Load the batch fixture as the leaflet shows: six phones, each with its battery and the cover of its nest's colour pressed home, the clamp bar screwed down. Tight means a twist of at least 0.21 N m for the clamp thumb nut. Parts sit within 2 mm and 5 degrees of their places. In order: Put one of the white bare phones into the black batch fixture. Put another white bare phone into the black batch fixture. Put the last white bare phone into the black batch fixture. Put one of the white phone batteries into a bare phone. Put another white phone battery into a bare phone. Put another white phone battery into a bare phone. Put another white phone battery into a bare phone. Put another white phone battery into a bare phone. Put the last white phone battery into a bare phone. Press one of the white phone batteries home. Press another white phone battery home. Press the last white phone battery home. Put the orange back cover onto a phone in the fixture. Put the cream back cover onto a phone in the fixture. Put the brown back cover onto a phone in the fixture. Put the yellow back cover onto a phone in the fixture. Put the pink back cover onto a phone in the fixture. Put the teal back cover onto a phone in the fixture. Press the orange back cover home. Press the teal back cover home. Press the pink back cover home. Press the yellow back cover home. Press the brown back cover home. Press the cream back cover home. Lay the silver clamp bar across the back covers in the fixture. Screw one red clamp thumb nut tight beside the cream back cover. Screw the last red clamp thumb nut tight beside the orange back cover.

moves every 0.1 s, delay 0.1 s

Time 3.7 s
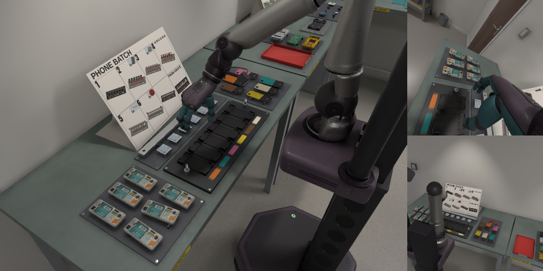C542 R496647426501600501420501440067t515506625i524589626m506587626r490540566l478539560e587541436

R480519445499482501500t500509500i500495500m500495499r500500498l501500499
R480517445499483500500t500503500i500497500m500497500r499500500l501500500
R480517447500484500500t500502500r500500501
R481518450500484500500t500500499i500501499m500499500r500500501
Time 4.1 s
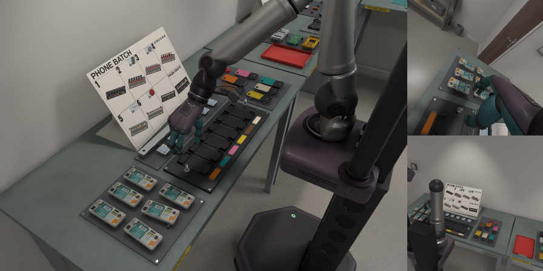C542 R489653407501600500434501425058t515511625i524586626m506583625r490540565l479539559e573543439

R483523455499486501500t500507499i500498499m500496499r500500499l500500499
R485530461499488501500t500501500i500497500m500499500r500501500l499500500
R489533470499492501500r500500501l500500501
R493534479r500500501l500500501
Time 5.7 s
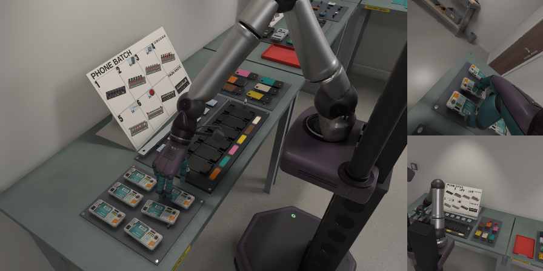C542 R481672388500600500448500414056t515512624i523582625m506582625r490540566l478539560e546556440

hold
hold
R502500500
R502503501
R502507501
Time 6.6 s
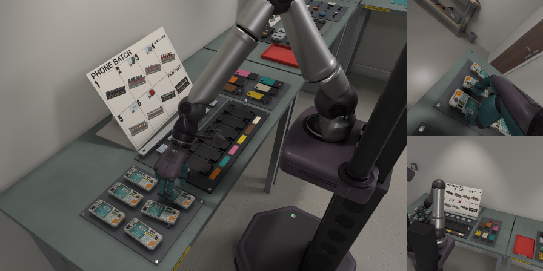C542 R482676388500600500448500414049t515515625i523580625m506579625r490540566l479539560e544558442

R501515500t500498500l500500501
R501513500l501500500
Rm500501500
Rr500500499
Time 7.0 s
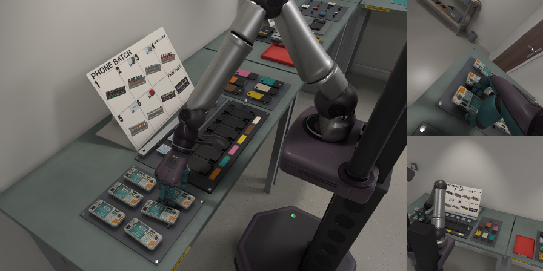C542 R482682388500600500448500414049t515514624i523579625m506579625r490540567l479539560e540561444

hold
hold
Rt500503500i500499500m500499500
Rt501513498i500494499m500495499r500500498l500500499
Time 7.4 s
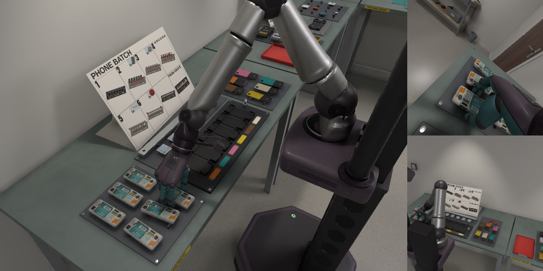C542 R482682388500600499448499414049t515514624i523579625m506578625r490540566l479539559e539562445

Rt502524495i499488498m500490497r500500497l500500497
Rt502529492i499485497m500486496r500500497
Rt501519496i499490499m500490498r500500497l501500497
Rt500515497i499491499r500500497
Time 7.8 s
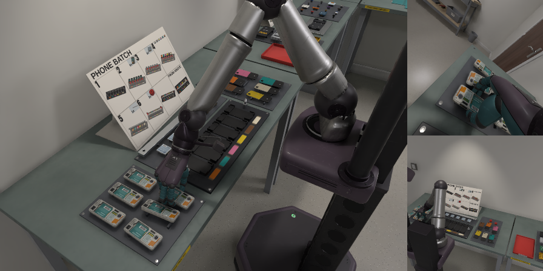C542 R482682388500600500448500414039t516521624i523575625m507575624r490540563l479539557e539562445

Rt500513498i499493499m499493499r500500497l501501498
Rt500511498i500494499m499494499r500500497l500500498
Rt500509499i500496500m500495500l500500498
Rt501508499m500496500r500501497l500500498
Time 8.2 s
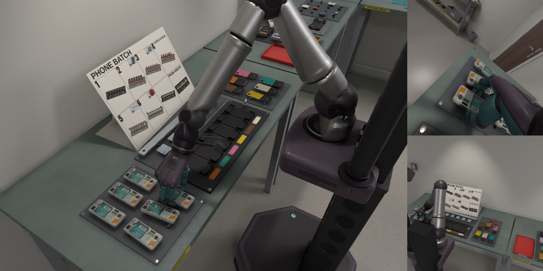C542 R482682388500600500448500414040t515520624i523575625m506575625r490540559l479539554e539562445

Rt501507499i500497500m500496499l500501498
Rt500506499m500497499
Rt500504499i500498499m500498499r499502499l500501500
R501497500t500504500r499502500
R501493500i500498500r500501501
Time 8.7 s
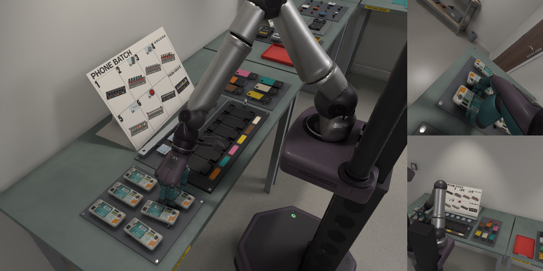C542 R482682388500600500448500414042t515519624i524576625m506576625r490542557l479541552e539562445

R502488500t500509499i500496500m500495499r500500501
R502484500t501510498r500500499l500501500e512489489
R502485500t501510498i499495499m500494499r500501499l500501499
R502486500t500508499
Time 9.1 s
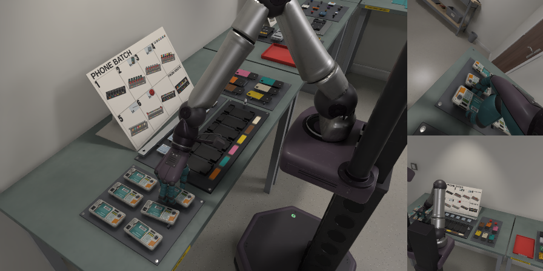C542 R482679388500600500448500414041t515520624i524575625m506575625r490542557l478541552e542560443

Rt500507499i500496499m500495499
R501495501t500507499i500497500m500496499
Rt500506499i500498500m500498500r500500501l501499501
Rt500505500i500499500r500499501
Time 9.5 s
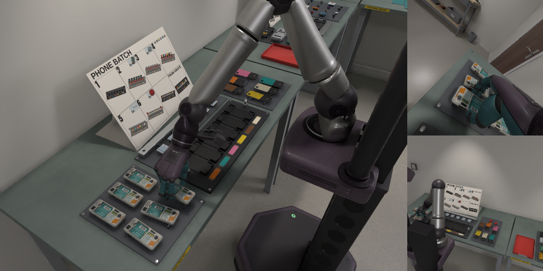C542 R482676388500600500448500414040t515519624i524575625m506574625r490543557l478542551e544558441

Rt500504500r500499502l501499502
Rt500503500r500499502l500499502
Rt501510498i499496499m500495498r500499503l500499502
Rt501519496i499492499m500491498r500500501l500500501
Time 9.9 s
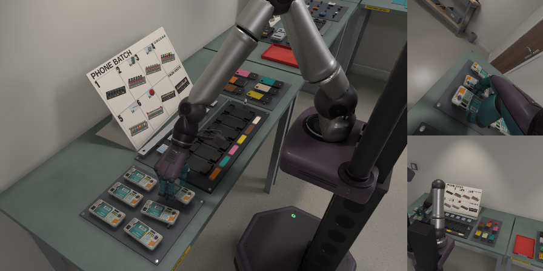C542 R482676388500600500448500414041t515519625i524575625m506575625r490542559l479540554e544558441

Rt502527493i499488498m499487496r500501499l500501499
Ri499487498r500501497
Rt502526493m499486496l500501498
Rt502525493m500487496r499501498l500501498
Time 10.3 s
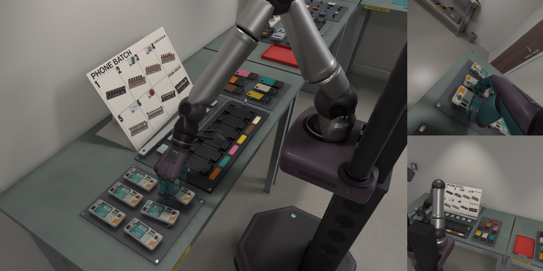C542 R482676388500600500448500414038t515521624i524574625m506574625r490542558l478541553e544558441

Rt502524494i499488498m500488497r499501498
Rt501522495i499489498m500489497
Rt501520495i499490498
Rt501519495i499491498m500490497
R502498500t501517496i499492498m500491497
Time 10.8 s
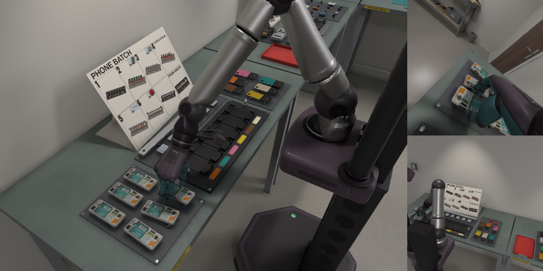C542 R482676388500600500448500414038t515520624i524574626m506574625r490543556l478542551e544558441

R501494501t501516497i499493499
R502489501t501517497i499492499
R502481503t501519496
R504476507
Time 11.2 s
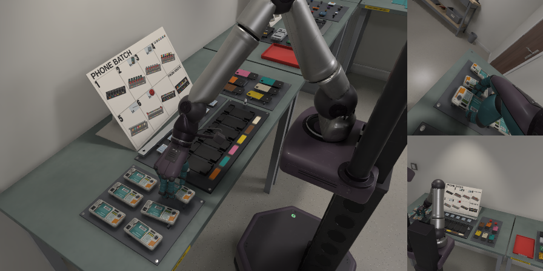C542 R482674388500600500448500414039t515520625i523574626m507573625r490543556l478542551e545557441

R509478516
R514484525
R519491535501500499500
R523496541
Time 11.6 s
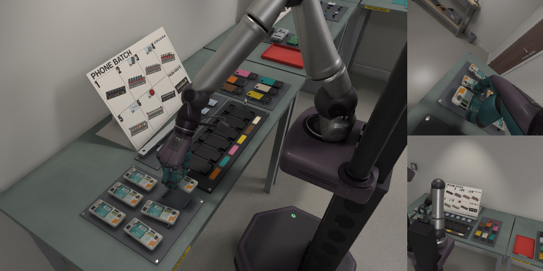C542 R485668394500600500448500414039t515520625i523574626m507573625r490543556l478542551e552553441

R526498547
R528500551t501518496
R529499554501499499500e523491513
R529499556
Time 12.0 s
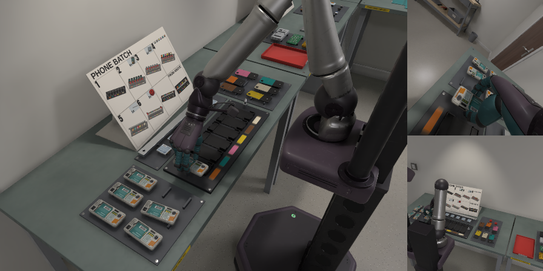C542 R493667409500600501448501414038t515520624i523574626m507573625r490543556l478542551e559550447

R529497555
R529497556501500499500
R531498556
R531500556501500499500
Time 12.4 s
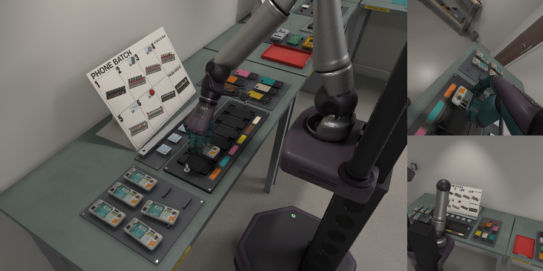C542 R502667427501600502449502414038t515520624i523574626m507573625r490543556l478542551e567547451

R532501556501500499500
R531500557t501517497m499492498
R530500557501500499500
R530501557t501517496i500492498m499491498
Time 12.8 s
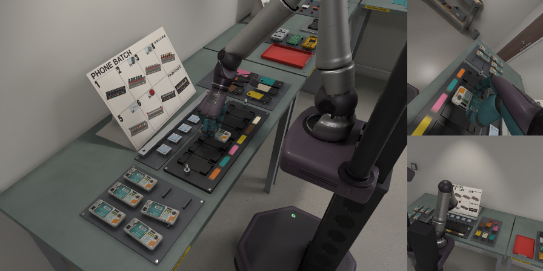C542 R512667446502600502449503414037t515521624i523573626m506573625r490543556l478542551e573546454

R529501555501499499500t501516497
R529501553t501515497i500493499m500492498
R526501548e503503509
R523502541501500499500t501514497
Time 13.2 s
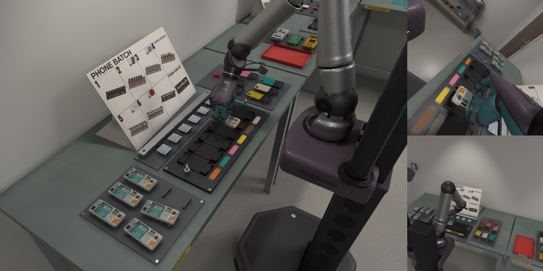C542 R521667464502600503449504414037t515521625i524573625m506573625r490543556l478542551e576546458

R519507533i500494499m500493498
R515513525501500499500t501513497
R510520517
R506522510t500512498i499495499m499494498
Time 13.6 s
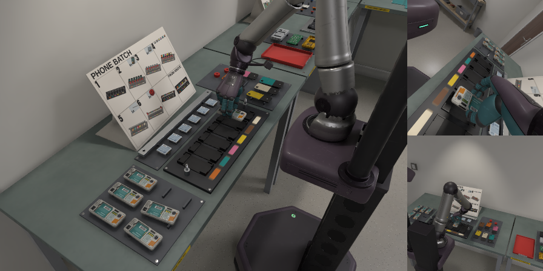C542 R527670475503600504449505414037t516521624i524573626m507573625r490543556l478542551e576548462

R503520505t500513498m499493498
R502515502t501514497i499494499
R501509500t501515497
hold
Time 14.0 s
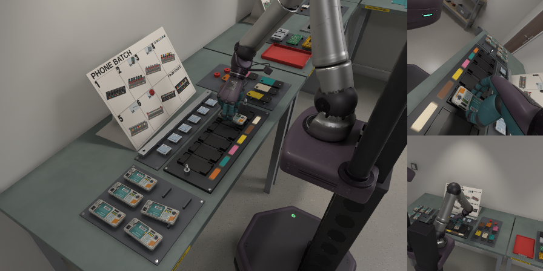C542 R528677477503600504449505414037t515521624i523573626m506573625r490543556l478542551e573551468

Rt501514497
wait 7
R500500499
hold
hold
R500499499
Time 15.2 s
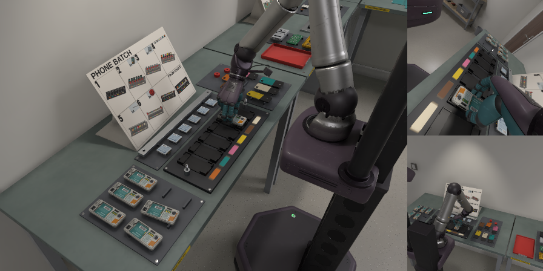C542 R527678477503600504449505414037t515521624i523573626m506573625r490543556l478542551e573551468

R500498499499500501500
hold
R501499499
hold
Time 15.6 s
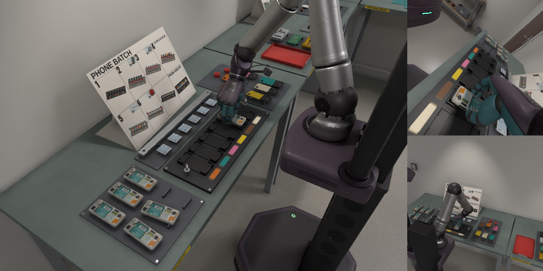C542 R527677477503600503449504414037t515521624i523573626m506573625r490543556l478542551e573551468

hold
R501499500
hold
R502498500499500501500
hold
R502499499
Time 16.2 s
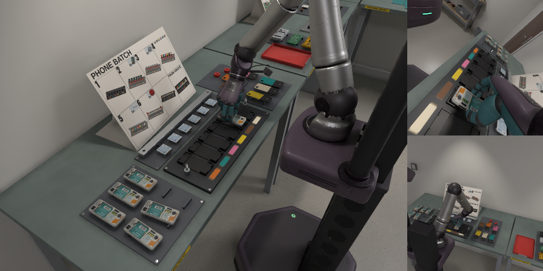C542 R527677476502600503449504414037t515521624i523573626m506573625r490543556l478542551e573551469

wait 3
R501499499
R501499499499500501500t500514497
hold
hold
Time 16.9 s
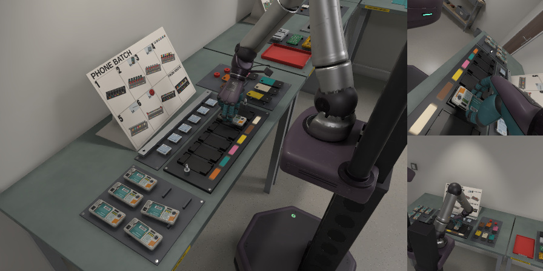C542 R527677476502600502449503414037t515521624i523573626m506573625r490543556l478542551e573551469

hold
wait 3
R501499500499499501500
hold
hold
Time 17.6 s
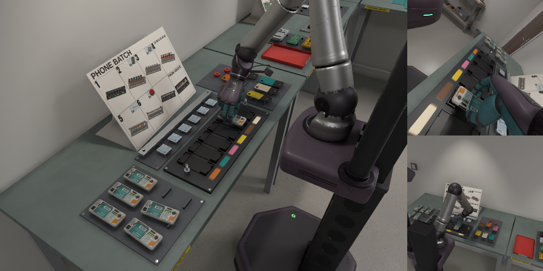C542 R527677476501600501450501414037t515521624i523573626m506573625r490543556l478542551e573552469

R501500499
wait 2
R502500499
R502499499499500500500
hold
R501499500
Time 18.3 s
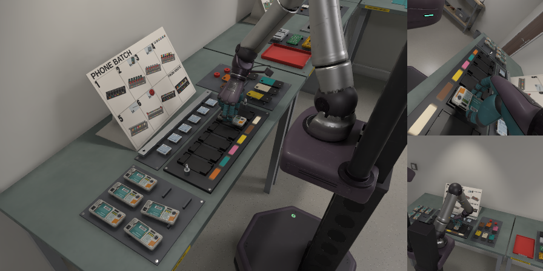C542 R528677476500600500450500413037t515521624i523573626m506573625r490543556l478542551e573552470

hold
hold
hold
R501500500500500501500
R501500501500501501500
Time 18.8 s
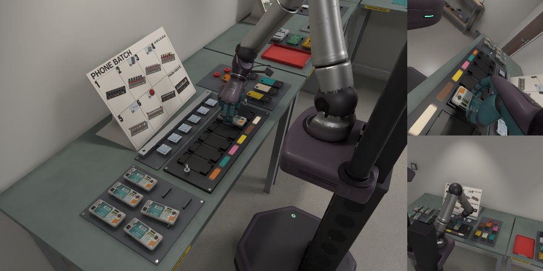C542 R528677476500600499450500413037t515521624i523573626m506573625r490543556l478542551e573552470

hold
R501501502
hold
R501500501
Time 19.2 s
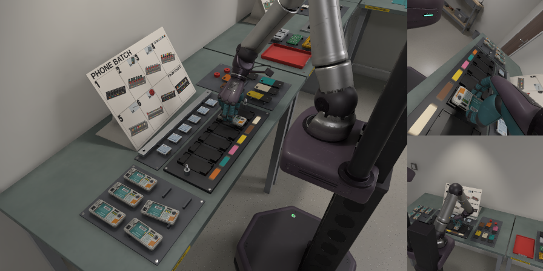C542 R528678476500600499449499414037t515521624i523573626m506573625r490543556l478542551e574552471

hold
R502499499500500501500
hold
hold
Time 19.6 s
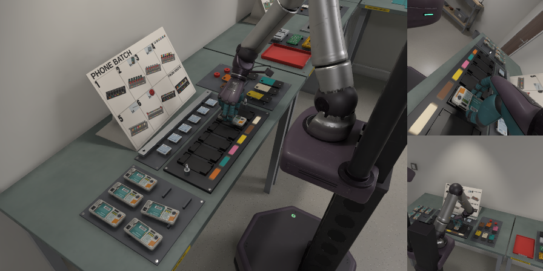C542 R528678476499600499449499414037t515521624i523573626m506573625r490543556l478542551e574552471

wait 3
R501500500
R501501500
R501502500
R501502500
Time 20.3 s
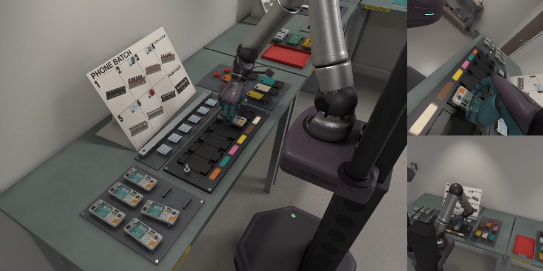C542 R528678476499600499449499414037t515521624i523573626m506573625r490543556l478542551e574552471

R501502500
R502502500
R501502499
hold
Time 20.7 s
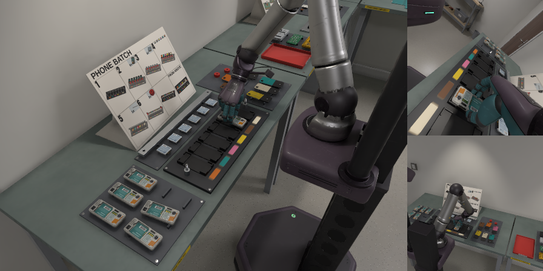C542 R528679476499600499449499414037t515521624i523573626m506573625r490543556l478542551e573553472

hold
Rt500515497i500493499m500492498
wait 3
R501501499
hold
Rt500514498
hold
hold
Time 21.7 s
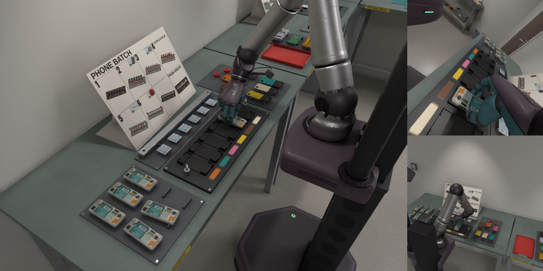C542 R528679476499600500449499414037t515521624i524573626m506573625r490543556l478542551e573553472

R501501499t500513497i500495498m500493498
Ri500495499
Rt500512498m500494499
Rt500516497i499494499m500493498
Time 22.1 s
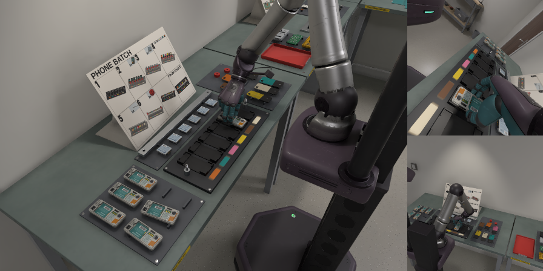C542 R528679476499600500449499414037t515520624i524573625m506572625r490543556l478542551e573553472

Rt501518497i499493499m499492498
hold
R501500499t501517497
R501499499t501516497m500492498
Rt501514497i499494499m500493498
R501499499t500513497
Ri500495499
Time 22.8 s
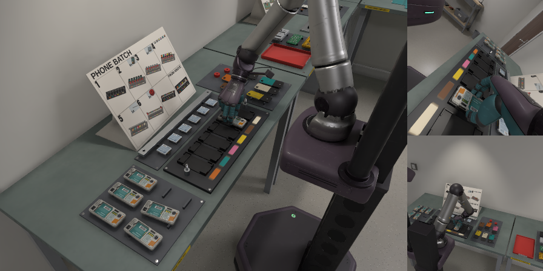C542 R528679476499600499449499414037t515521625i523573626m506573625r490543556l478542551e573553472

Rt500512498m500494498
Rt501513497i500494499m500493498
Rt501515497
hold
hold
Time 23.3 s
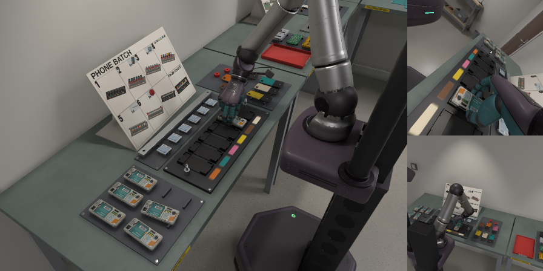C542 R528679476499600499449499414037t515521624i524573626m506573625r490543556l478542551e573553472

R501500500500500499500m500492498
R501500500499500499500
R500501500499500498500
R500502499499500498500
hold
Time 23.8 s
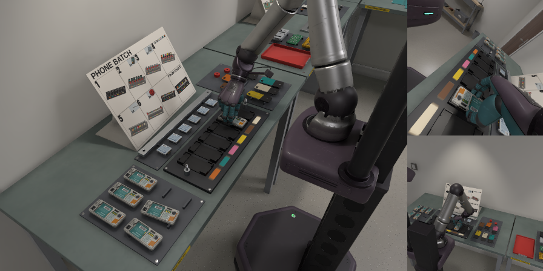C542 R528679476500600499449499414037t515521624i524573626m507573625r490543556l478542551e573553472

hold
hold
Rt501511498i499495499m499495498
Rt500504500i500498500m500498500
Rt500499500i500501500m500501500
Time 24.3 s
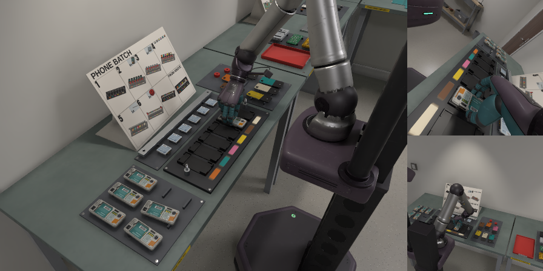C542 R528680476501600498449499414038t515520624i524573626m506573625r490543556l478542551e572554472

Rt500497500i500503500m500503500
Rt500495500i500505500m500505500
Rt500492500i500508500m500508500r500498503l501498502
Rt500495500i500505500m500506500r500499503l500499503
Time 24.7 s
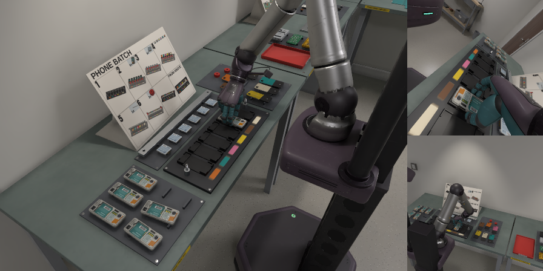C542 R528680476501600498449499414046t515516625i524577626m506577625r490543556l478542551e572554472

R501500500m500503500r500498506l501498506
Rr500500504
Rr500500502l500500503
Rr500500502l500500502
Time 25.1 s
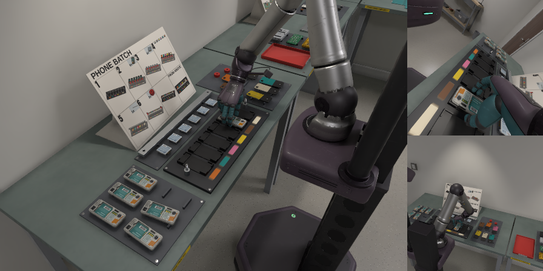C542 R528680476501600498449499414054t515512625i524581626m507582625r490541562l478539557e572554472

Rr500500502
hold
Rr500500502l501500501
hold
R501497500r500499501
R501493500r500499501
R501485500
R500476501
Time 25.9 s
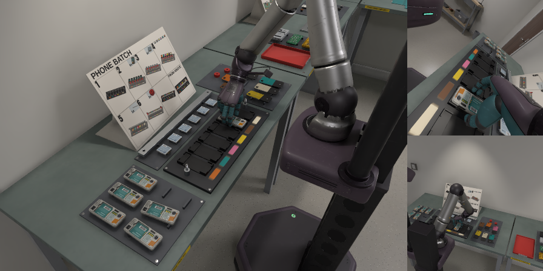C542 R528679476501600498449499414054t515512625i524581626m507582625r490540566l479539559e572553472

R498470497
R495469492
R491475482
R487485474
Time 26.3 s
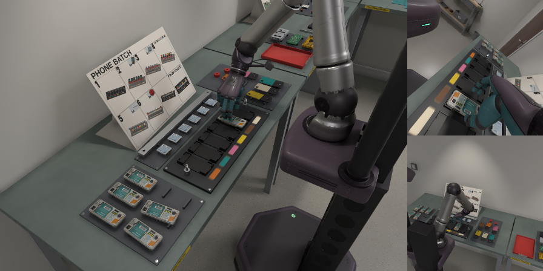C542 R527671476501600498449499414054t515512625i524581626m507582625r490540566l479539559e576549466

R482493465500501500500
R479497458
R475498452
R474498449
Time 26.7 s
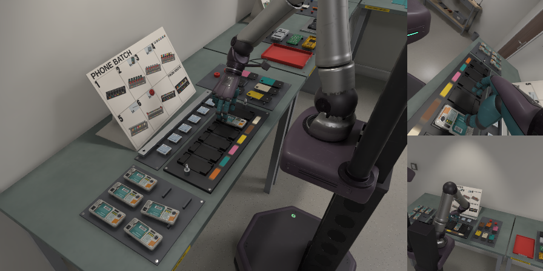C542 R521667466502600498449500414054t515512625i524581626m507582625r490540566l479539559e576547460

R472498447500501501500
R472499444
R472499443
R472499443500501501500
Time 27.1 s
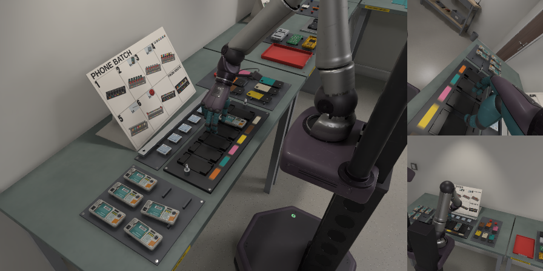C542 R512667449502600499448500415054t515512625i524581626m507582625r490540566l479539559e574546456

R471499444
R470499445500501501500e479503489
R469500446500501501500
R469502446
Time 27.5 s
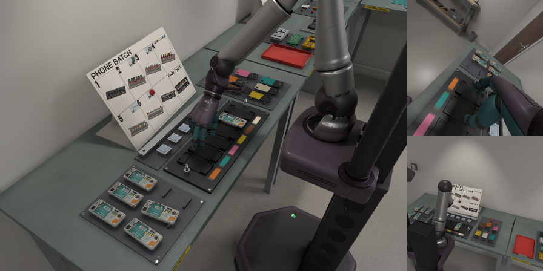C542 R502667430501600499447500415054t515512625i524581626m507582625r490540566l479539559e569547453

R469502445500501501500
R471502444500501501500
R472500444
R473499445500501501500
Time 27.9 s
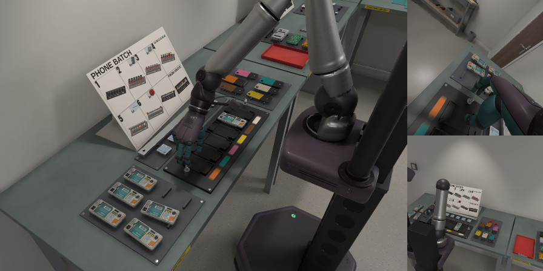C542 R492668412501600499446500416054t515512625i524581626m507582625r490540566l479539559e560549449

R473499445500501501500
R472499444
R471499443500501501500e476512464
R471498443500501501500
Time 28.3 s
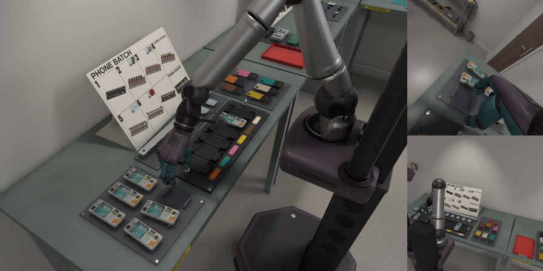C542 R482668394501600500446500416054t515512625i524581626m507582625r490540566l479539559e551553441

R471498444
R471498445500501501500
R472498449
R475498454500501501500
